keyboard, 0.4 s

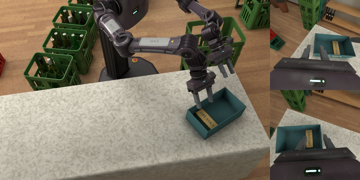R 262 910 589, 25 82 -52, -84 -8 -53, 58. L 397 901 745, 41 64 -65, -85 0 -53, 32. Camera 1083, -4 81 59, 100 5 0

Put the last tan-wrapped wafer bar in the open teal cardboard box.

esc
